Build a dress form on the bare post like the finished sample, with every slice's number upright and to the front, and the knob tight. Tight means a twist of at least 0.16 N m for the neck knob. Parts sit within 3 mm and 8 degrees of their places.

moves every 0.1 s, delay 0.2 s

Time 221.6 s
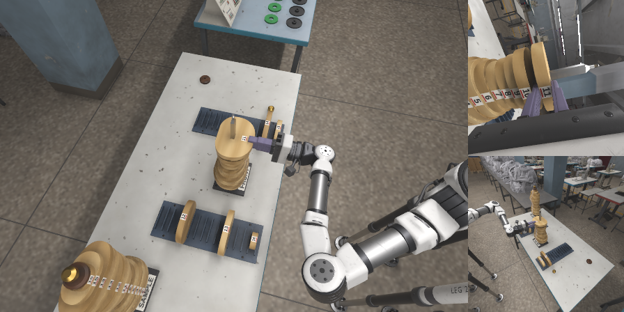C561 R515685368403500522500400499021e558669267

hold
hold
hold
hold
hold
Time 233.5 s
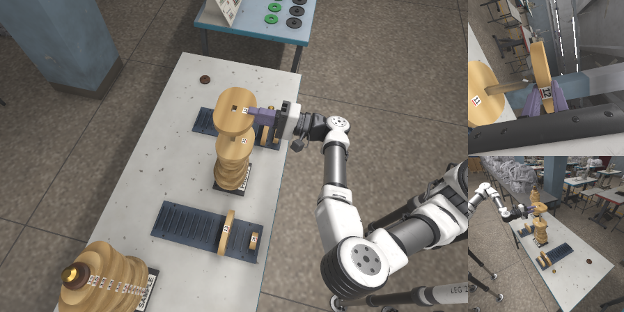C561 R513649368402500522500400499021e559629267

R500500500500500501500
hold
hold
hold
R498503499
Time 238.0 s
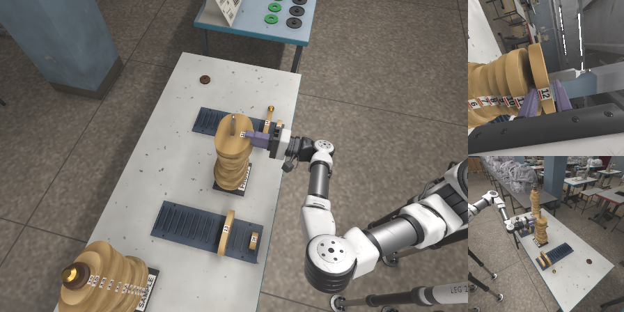C561 R513679368403501523499400500028e554645271

R514496496
R514497496e500499501
R514497495501499501515e499498501
R510503491500499497511
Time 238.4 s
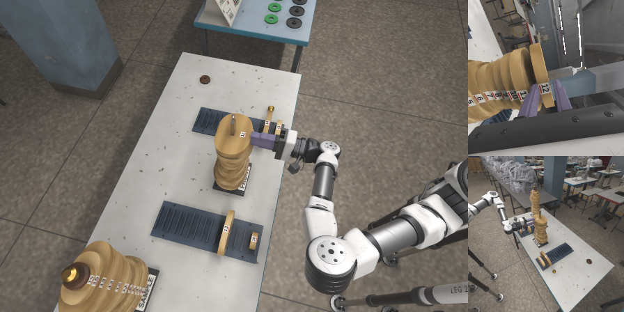C561 R518678367403501523499400500026e554646271

R504507487499498494500
R500508478498497491500
R498510472498496488500
R495513465498495484500
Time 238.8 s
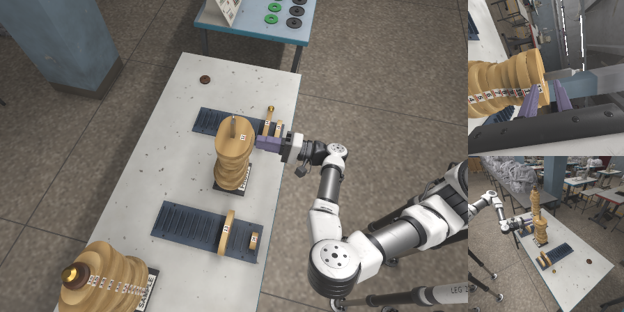C561 R521679363402505521495400500035e555645269

R494515462498494482500e524491463
R493516459498494482500e527488465
R494516460497494482500
R493515461497494481500
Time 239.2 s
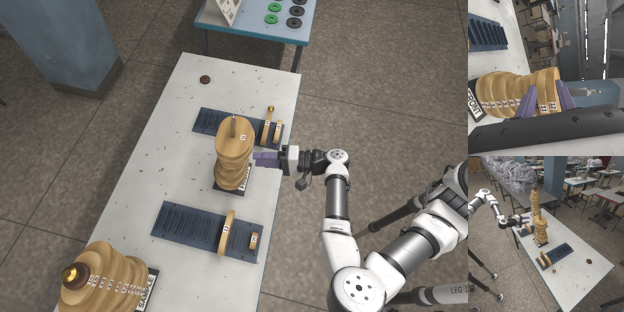C561 R520683350404523515476403501036e563643256

R493516463497495481500
R493517466497497481500
R493518469497498481500e524483482
R492518472497499481500
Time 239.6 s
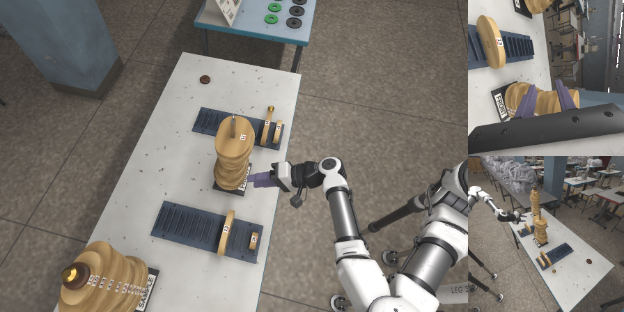C561 R517691333414550506450414501036e574638244

R491519476497500481500
R489520479497501481500
R488520482497502481500
R487520485497502481500
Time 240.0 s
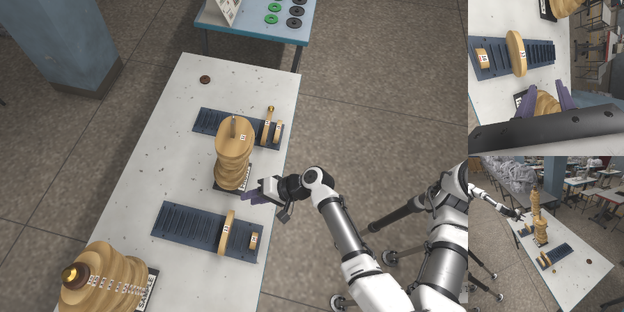C561 R514698322430571503429430504036e583632238

R487520488497503481500
R487521491497504481500
R487520492497505481500e485501513
R487520492498505481500e483505514
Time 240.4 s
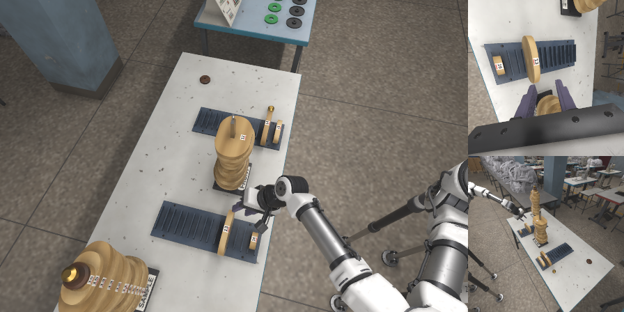C561 R509707316451587502413451509036e582629239

R488519492498505482500
R488520493498505482500
R489521494498505483500
R490520495498504486500
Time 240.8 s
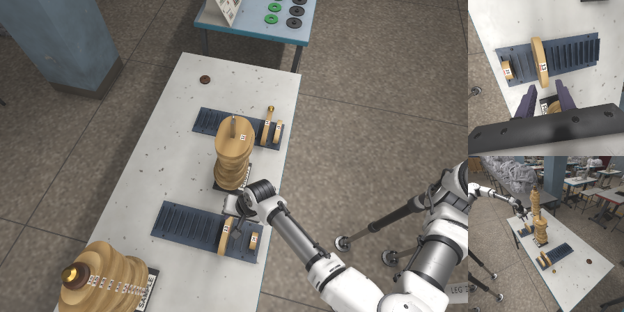C561 R504715313475597502404475516036e575632244

R492519495498503489500
R493521496498502491500e487515513
R495524497499501494500e489515511
R497521499499501496500e493510508
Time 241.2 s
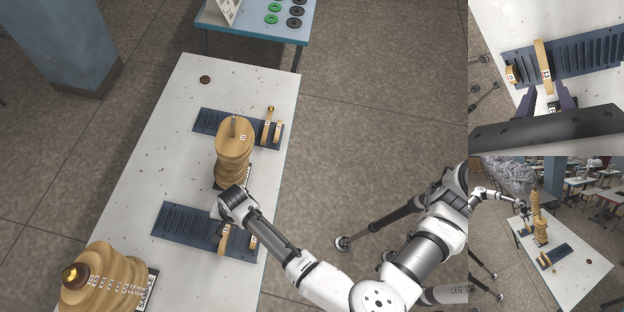C561 R500723311495600501403495522036e568639250

R498515499
R499507500
hold
hold
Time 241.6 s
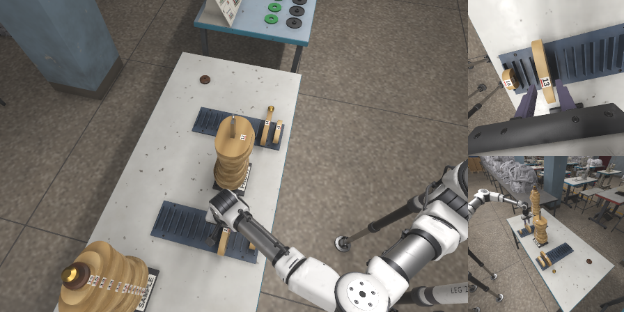C561 R499730310500600500403500523036e565644254

hold
R500502500
R500505500
R500510500
R500512499
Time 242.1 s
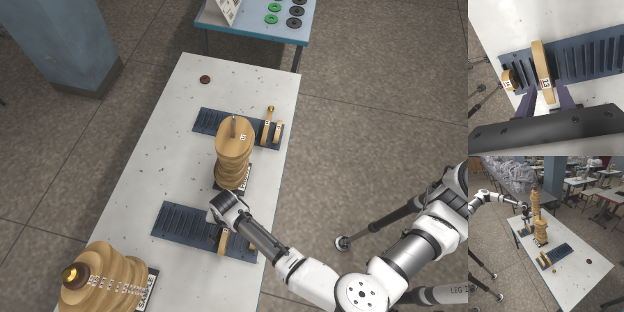C561 R499731310500600500403500523036e565644254

R501513499
R501513499
R500511499
R500508500
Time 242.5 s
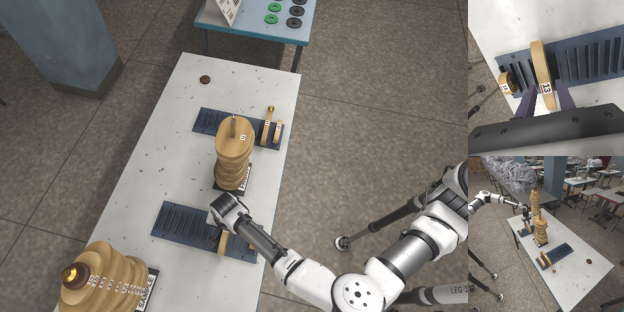C561 R499736310500600500403500523036e564647254

R500504500
R500502500
hold
R500500500500500500464
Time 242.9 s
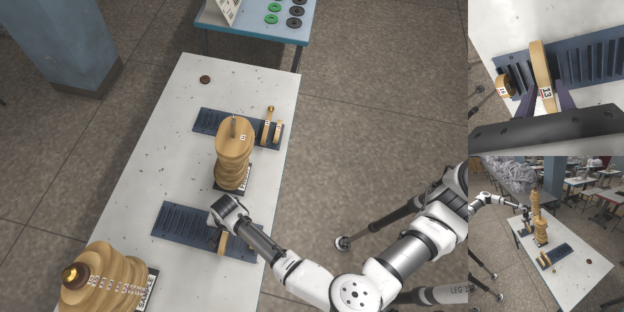C561 R499739310500600500403500523036e564649254

hold
hold
hold
hold
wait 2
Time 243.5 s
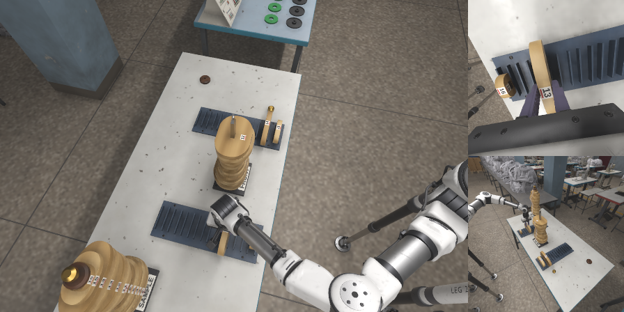C561 R499739310500600500403500523021e564649254

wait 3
R500495499
R499489499
R499478499e502484499
R500469501
R500461501500499502500
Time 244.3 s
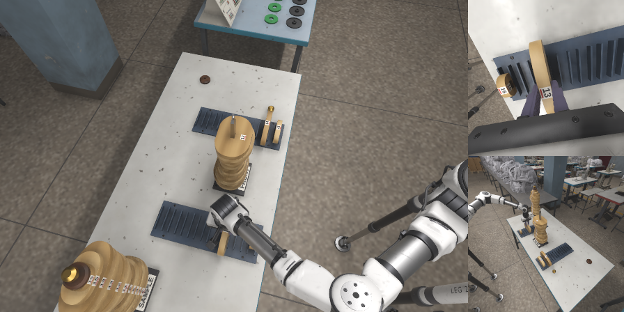C561 R499737309500600500403500523021e564648254

R501460502501499504500
R501460503502498508500e513474489
R501462503502497513500
R500465503502497517500
